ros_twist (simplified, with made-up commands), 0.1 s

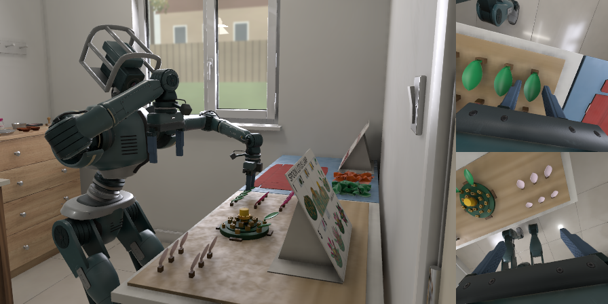R 377 -178 295, 0 0 -100, 0 -100 0, 110. L 333 457 47, -8 -1 -100, -16 99 1, 43. Base. Camera 1065 -1068 496, -48 86 -17, 88 48 0

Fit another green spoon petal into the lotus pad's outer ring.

right_twist: {linear: {x: 0.000, y: 0.000, z: 0.000}, angular: {x: 0.00, y: 0.00, z: 0.00}}
right_gripper: {position: 0.110}
left_twist: {linear: {x: 0.004, y: 0.001, z: -0.003}, angular: {x: 0.00, y: 0.00, z: 0.00}}
left_gripper: {position: 0.043}
cmd_vel: {linear: {x: 0.000, y: 0.000}, angular: {z: 0.00}}
